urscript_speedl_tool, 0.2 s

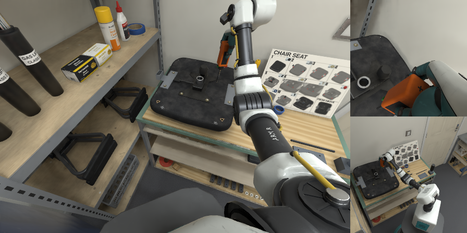R 235 347 659, -3 100 2, -11 -3 99, 36, tips 17 19 124, 25 70 126, 6 70 125, -11 43 56, -22 42 51. Base. Head -20 50. Camera 677, 0 78 63, 100 0 0

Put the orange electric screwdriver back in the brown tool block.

speedl(in_tool([-0.165, 0.050, 0.000, -0.05, 0.00, 0.57]), a=5)
rq_move(199)
set_thumb([-0.007, -0.001, 0.000])
set_index([0.000, 0.000, 0.000])
set_middle([0.000, 0.000, 0.000])
set_ring([0.000, 0.000, 0.000])
set_little([0.000, 0.000, 0.000])
set_base([0.000, 0.000, 0.00])
set_head([0.00, 0.00])
